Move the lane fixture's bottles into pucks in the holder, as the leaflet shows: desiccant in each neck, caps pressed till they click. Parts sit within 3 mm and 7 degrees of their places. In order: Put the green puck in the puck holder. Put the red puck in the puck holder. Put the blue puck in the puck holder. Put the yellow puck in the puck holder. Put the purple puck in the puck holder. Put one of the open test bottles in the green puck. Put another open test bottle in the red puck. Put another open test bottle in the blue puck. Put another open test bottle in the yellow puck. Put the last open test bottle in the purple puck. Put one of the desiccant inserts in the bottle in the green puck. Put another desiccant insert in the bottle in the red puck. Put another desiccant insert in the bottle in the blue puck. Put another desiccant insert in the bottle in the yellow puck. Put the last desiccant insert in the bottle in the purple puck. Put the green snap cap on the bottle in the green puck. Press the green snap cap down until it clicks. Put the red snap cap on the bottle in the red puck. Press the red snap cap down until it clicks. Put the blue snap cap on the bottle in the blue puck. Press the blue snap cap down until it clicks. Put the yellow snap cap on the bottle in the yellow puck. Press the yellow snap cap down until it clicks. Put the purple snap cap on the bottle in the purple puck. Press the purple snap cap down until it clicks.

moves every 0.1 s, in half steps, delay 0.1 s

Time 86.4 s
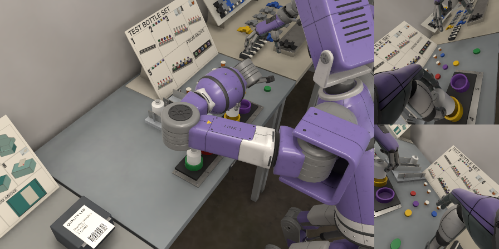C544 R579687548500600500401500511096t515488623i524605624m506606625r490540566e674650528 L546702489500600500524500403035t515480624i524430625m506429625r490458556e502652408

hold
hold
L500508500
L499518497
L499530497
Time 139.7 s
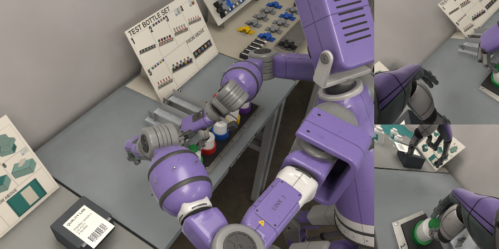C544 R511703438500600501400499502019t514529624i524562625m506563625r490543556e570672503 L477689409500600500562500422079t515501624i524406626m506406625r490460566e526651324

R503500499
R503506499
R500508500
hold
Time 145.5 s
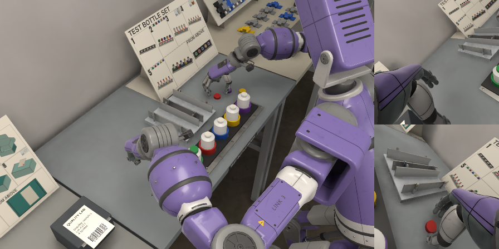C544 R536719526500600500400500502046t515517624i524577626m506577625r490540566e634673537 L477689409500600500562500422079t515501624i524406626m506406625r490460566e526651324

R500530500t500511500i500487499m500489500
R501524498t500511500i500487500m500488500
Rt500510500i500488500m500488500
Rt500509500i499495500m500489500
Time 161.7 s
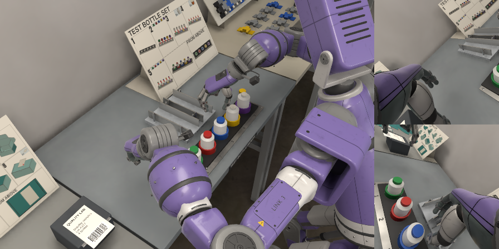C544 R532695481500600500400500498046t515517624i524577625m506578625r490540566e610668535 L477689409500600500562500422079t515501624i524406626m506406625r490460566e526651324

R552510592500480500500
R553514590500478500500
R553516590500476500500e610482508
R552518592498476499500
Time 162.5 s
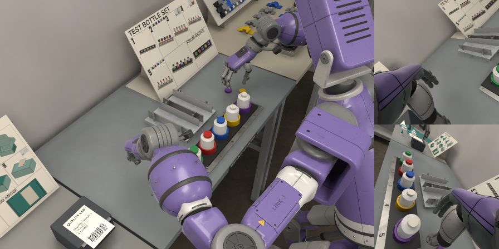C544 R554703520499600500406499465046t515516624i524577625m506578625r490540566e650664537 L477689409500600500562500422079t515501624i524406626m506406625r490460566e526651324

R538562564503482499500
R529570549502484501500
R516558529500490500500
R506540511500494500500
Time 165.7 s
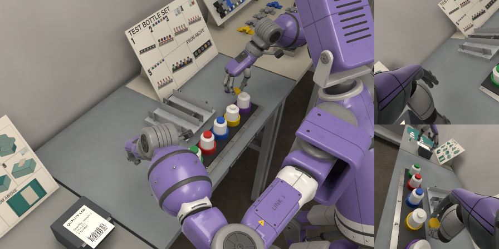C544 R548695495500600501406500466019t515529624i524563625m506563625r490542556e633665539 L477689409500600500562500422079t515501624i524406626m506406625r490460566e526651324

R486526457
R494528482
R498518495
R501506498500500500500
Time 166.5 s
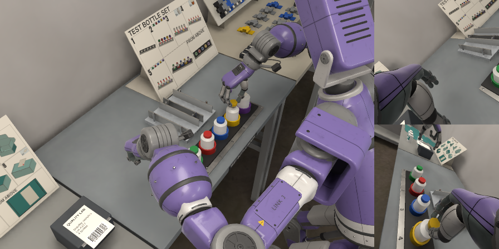C544 R546701489500600500405500468019t515529624i524563625m506563625r490542556e629668538 L477689409500600500562500422079t515501624i524406626m506406625r490460566e526651324

R500518500
R500516500
R500510500
hold
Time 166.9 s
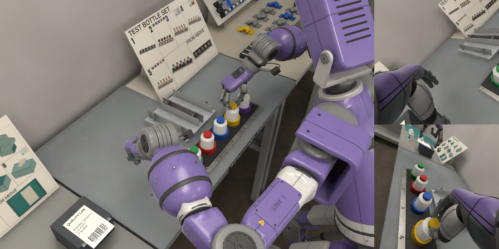C544 R546704489500600500405500468019t515529624i524563625m506563625r490542556e630670538 L477689409500600500562500422079t515501624i524406626m506406625r490460566e526651324

hold
R500502500t501514496i499493498m500494498r500501500
R500504500t500505499i499498499m500498499r500501500
Rt500499500i500501500m500501500r500499500
Rt500499500i500501500m500501500r500499500
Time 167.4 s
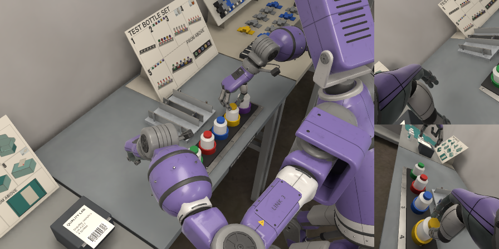C544 R546704489500600500405500468021t515528624i524564625m506564625r490543556e630670538 L477689409500600500562500422079t515501624i524406626m506406625r490460566e526651324

Rt500498500i500502500m500502500
R500498500t500498500i500502500m500502500
R500484500t500495500i500506500m500506500r500500502
R498472499t500490500i500511500m500511500r500499505
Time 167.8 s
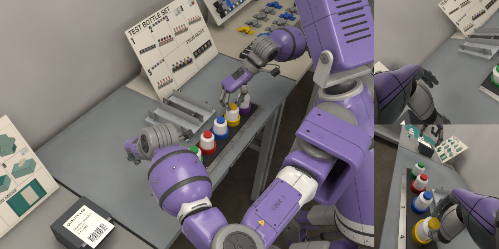C544 R546704489500600500405500468026t515525624i524566625m506566625r490542556e630670538 L477689409500600500562500422079t515501624i524406626m506406625r490460566e526651324

R483478495m500510500r500498507
R470492489r500498506
R467504490r500499505
R472510490r500500503
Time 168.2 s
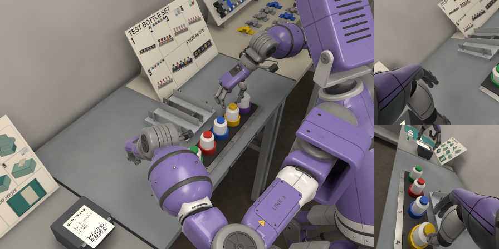C544 R542700487500600500405500468045t514516624i524577625m506577626r490540563e623669537 L477689409500600500562500422079t515501624i524406626m506406625r490460566e526651324

R485516494i499501500
R494520498
R500522500
R501526503t501502500
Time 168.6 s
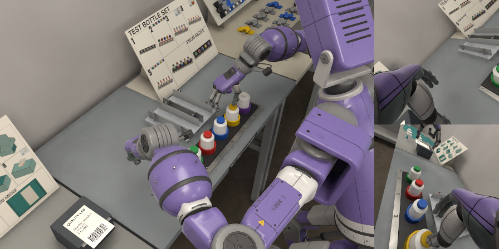C544 R539702486500600500405500468048t514514624i523577625m506577626r490540566e621671537 L477689409500600500562500422079t515501624i524406626m506406625r490460566e526651324

R501526503
Rt501503501
hold
Rt501504501
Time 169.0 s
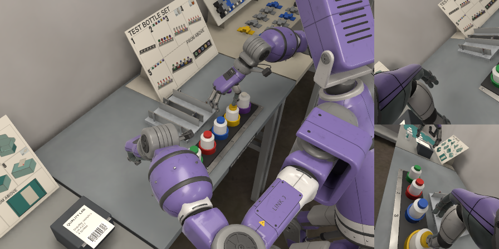C544 R539703486501600501405502468048t515514624i523577625m506577626r490540566e620671537 L477689409500600500562500422079t515501624i524406626m506406625r490460566e526651324

hold
Rt501504501
Rt501505501
R502520501
R502504501e512496503
R501488503
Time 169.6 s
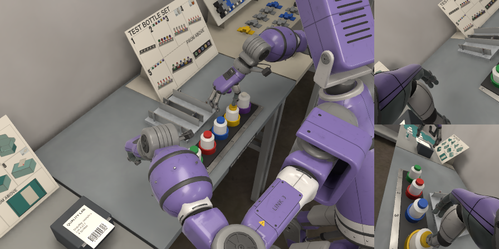C544 R539702486502600501405503468046t515516625i523577625m506577626r490540566e620670537 L477689409500600500562500422079t515501624i524406626m506406625r490460566e526651324

R501478509t502504500
R504474521500502504500t500499500
R509486545499506502500t500497499
R513502571500508500500t499497499
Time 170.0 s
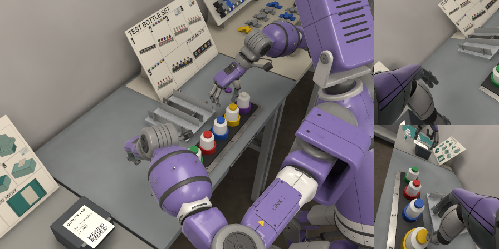C544 R540698491500600501405500470044t516518625i523577625m506577626r490540566e624668538 L477689409500600500562500422079t515501624i524406626m506406625r490460566e526651324

R515518587500510500500
R516528594500514500500
R517534597500516500500
R518536595500518500500
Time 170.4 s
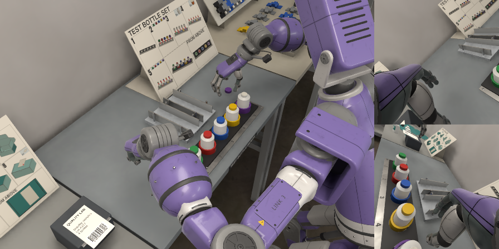C544 R543704511501600500402501479046t515516624i523577625m506577626r490540566e636668538 L477689409500600500562500422079t515501624i524406626m506406625r490460566e526651324

R516538594500518500500
R515542591502516501500
R515548582502514501500e528500497
R512550564500510500500e519502497
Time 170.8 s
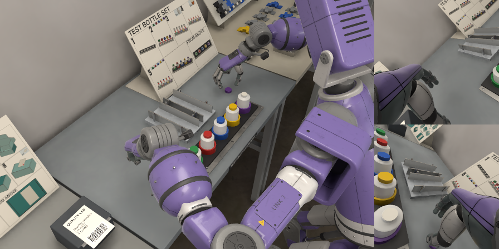C544 R547713530500600500400500490046t515516624i523577625m506577626r490540566e644668538 L477689409500600500562500422079t515501624i524406626m506406625r490460566e526651324

R507544540500508500500
R503530519
R502516505
hold
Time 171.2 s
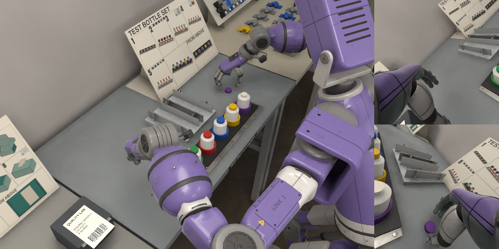C544 R548719536500600500400500494046t515516624i523577625m506577626r490540566e645669537 L477689409500600500562500422079t515501624i524406626m506406625r490460566e526651324

hold
hold
R500516500t500504500i500496500m500496500
R500530500501500503500t500509500i500491500m500490500
R500524500t500512500i500488500m500488500
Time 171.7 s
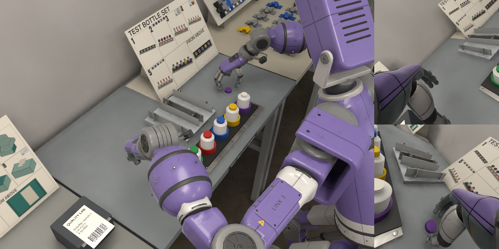C544 R548722536500600500400500494042t515518624i523575625m506575626r490540566e646670537 L477689409500600500562500422079t515501624i524406626m506406625r490460566e526651324

R500510500500500500500t500511500i500488500m500487500
Rt500510500i500488500m500488500
Rt500501501i500499500m500497500
Rt501506498i499498499m500498498
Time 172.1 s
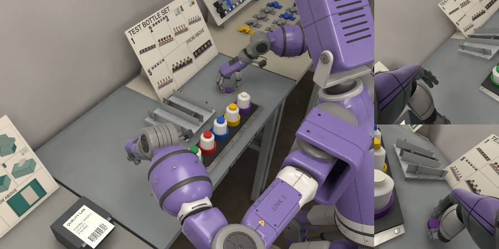C544 R547723536500600500400500494021t515526625i524563626m506562627r490540566e646671537 L477689409500600500562500422079t515501624i524406626m506406625r490460566e526651324

Rt502514495i499495497m500496496r500500497
Rt502519494i499491497m500492496
R501500498r500500497
R501490498t502518495i498490497m499492497r500500497
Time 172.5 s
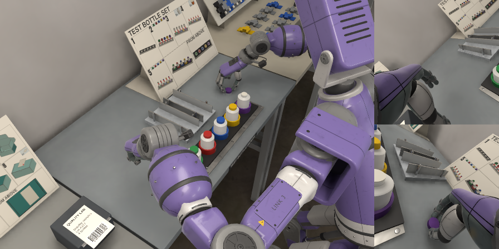C544 R548724536500600500400500494019t515528624i524564625m506562625r490540563e646671537 L477689409500600500562500422079t515501624i524406626m506406625r490460566e526651324

R501474498t501515496i498491498m499493498
R501450494t501512497i499492498m500495498r500500497
R504430486500498500500r500501497
R512422466500494500500m500495498
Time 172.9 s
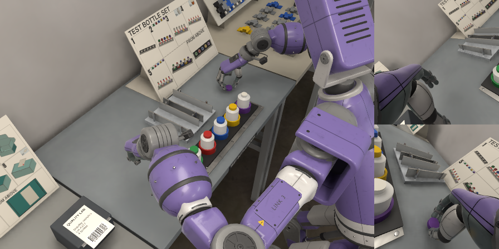C544 R548716534500600500400500494020t515528624i524564626m506562625r490540559e646668537 L477689409500600500562500422079t515501624i524406626m506406625r490460566e526651324

R519424445500488500500r500501498
R525438426500484500500t501513496r500501498
R530454415498484499500t502515496i498491497m500494498
R531472411498484499500t502517495i498490497m500493497r500501499e515482500
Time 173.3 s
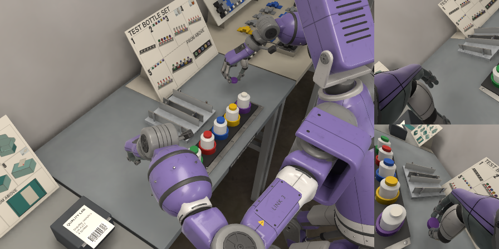C544 R552701521499600501401499485019t515528624i524564626m506562625r490542557e649663537 L477689409500600500562500422079t515501624i524406626m506406625r490460566e526651324

R528486419498488499500t502518495i498489497m500492497r499501499
R521500441498492499500
R512512466498494499500r500501500
R504512486
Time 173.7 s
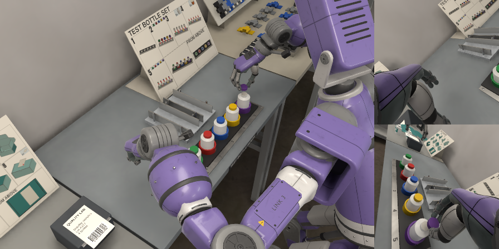C544 R558699507499600501403499477019t515528624i524564626m506561625r489543555e651662537 L477689409500600500562500422079t515501624i524406626m506406625r490460566e526651324

R502506496t502512497i499492498m500496499
hold
R500500500m500495498
R500502500i498492497
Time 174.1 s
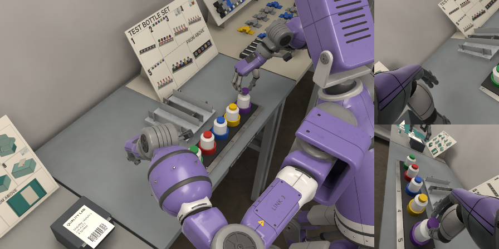C544 R558700506499600500403499476020t515528624i524564626m506562626r490543556e651662537 L477689409500600500562500422079t515501624i524406626m506406625r490460566e526651324

R497508501
R497516503
R497520503
R499516502
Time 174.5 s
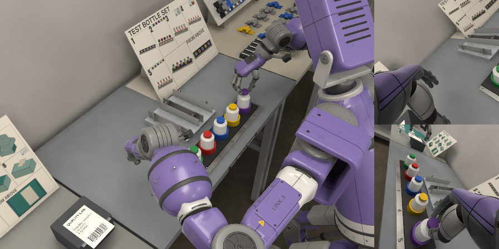C544 R558702506500600500403500476020t515528624i523564625m506562625r490543556e651663537 L477689409500600500562500422079t515501624i524406626m506406625r490460566e526651324

hold
R500504500
hold
R500500500
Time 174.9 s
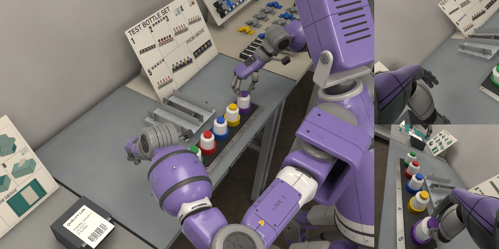C544 R558704506500600500403499476020t515528624i523564625m506562625r490543556e651664537 L477689409500600500562500422079t515501624i524406626m506406625r490460566e526651324

Rt501510498i499494499m500497499
R500500500t500503500i500498500m500499500
R500504500t500499500i500501500m500501500
Rt500499500m500501500
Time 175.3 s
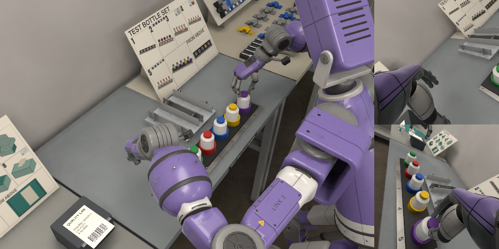C544 R558704506499600500403499476021t515527625i524564626m506562626r490543556e651664537 L477689409500600500562500422079t515501624i524406626m506406625r490460566e526651324

Rt500499500i500502500m500502500
Rt500498500i500503500m500503500
R500496500t500495500i500506500m500507500r500499502
R500484500t500490500i500510500m500512500r500499505
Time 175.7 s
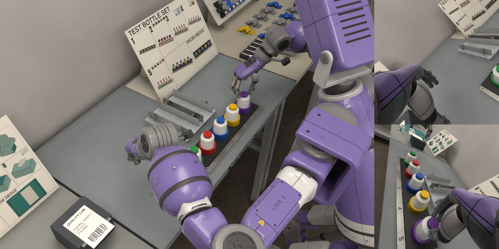C544 R558705506500600500403499476026t515525625i524567626m506565625r490543556e651664537 L477689409500600500562500422079t515501624i524406626m506406625r490460566e526651324

R496472498t500492500i500509500m500511500r500499505
R483478495r500499505
R471490492r500499505
R467502490r500498504
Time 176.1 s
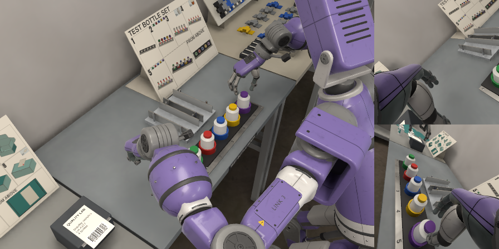C544 R555700505499600500403499476046t515516625i524577626m506577626r490542562e647664538 L477689409500600500562500422079t515501624i524406626m506406625r490460566e526651324

R473512491
R485518494
R497520497r500500501
R500524500t500502500
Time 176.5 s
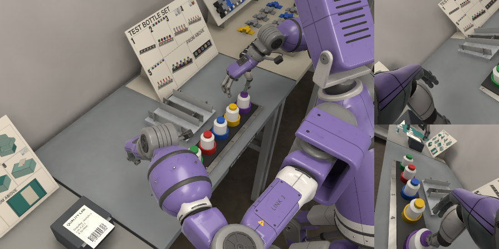C544 R551702504500600500403499476049t515514625i524577626m506577626r490540566e642666538 L477689409500600500562500422079t515501624i524406626m506406625r490460566e526651324

R502526501
R501524503t501504500
Rt501505500
Rt501505500
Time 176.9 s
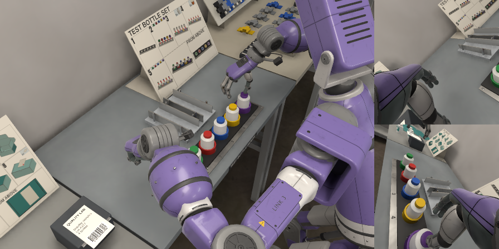C544 R551703504501600500403501476049t515514624i524577626m506577626r490540566e642666538 L477689409500600500562500422079t515501624i524406626m506406625r490460566e526651324

R500524500t501506500
hold
R500520500t501503501i500504500m500504500
R500506500t501496501i500509500m500509500
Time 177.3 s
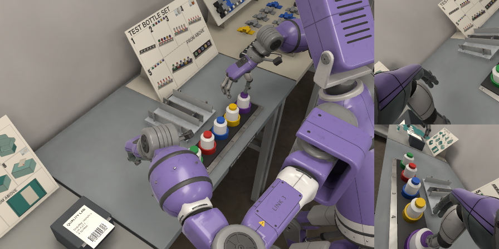C544 R551703504501600501403501476050t515514624i524578626m506578626r490540566e641666538 L477689409500600500562500422079t515501624i524406626m506406625r490460566e526651324

R502488501t501489501i500514500m500514500
R505478504t502480500i500516500m500516500
R512470507t500479499i500515500m500517500
R529458514t500485497i500513498m500514499
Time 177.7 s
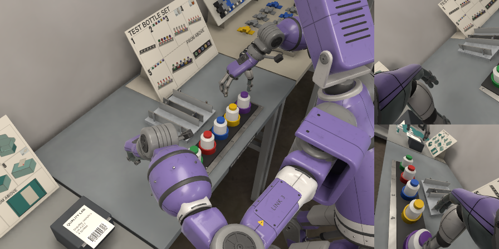C544 R552699504500600500403500476088t516495625i524598626m506598626r490540566e643665538 L477689409500600500562500422079t515501624i524406626m506406625r490460566e526651324

R545446522502500501500t499492498
R557442529m500504500
R563440531t500499500
R563442531
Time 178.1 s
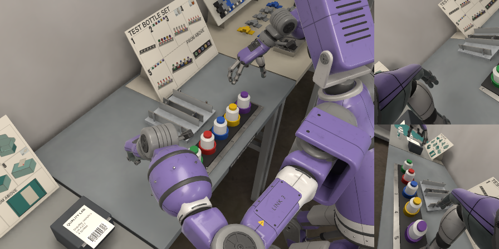C544 R563687510499600501403499476096t515487623i524601626m507607625r490540566e656657536 L477689409500600500562500422079t515501624i524406626m506406625r490460566e526651324

R559448530
R543462523
R527476514
R512490507
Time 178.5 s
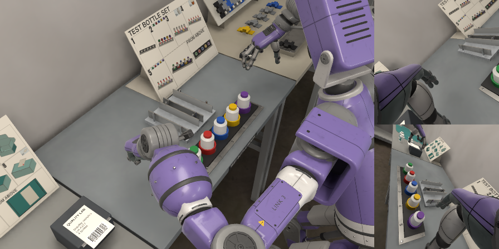C544 R573678515499600501403499476096t515487623i524601626m507607626r490540566e666653533 L477689409500600500562500422079t515501624i524406626m506406625r490460566e526651324

hold
hold
hold
hold
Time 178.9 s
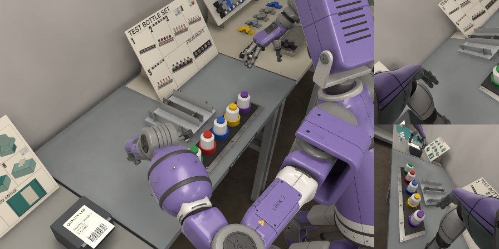C544 R573678515500600501403500476096t515487623i524601626m507607626r490540566e666652533 L477689409500600500562500422079t515501624i524406626m506406625r490460566e526651324

hold
hold
hold
hold
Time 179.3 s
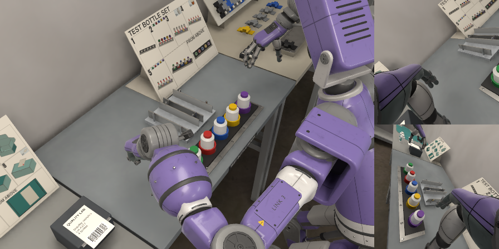C544 R573678515500600501403500476096t515487623i524601626m507607626r490540566e666652533 L477689409500600500562500422079t515501624i524406626m506406625r490460566e526651324

hold
hold
hold
hold
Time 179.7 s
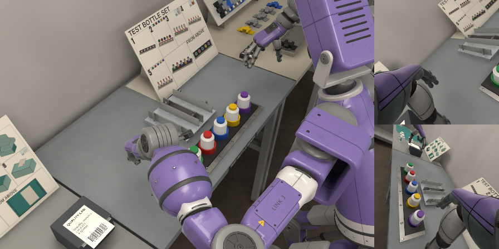C544 R573678515500600501403500476096t515487623i524601626m507607626r490540566e666652533 L477689409500600500562500422079t515501624i524406626m506406625r490460566e526651324

done
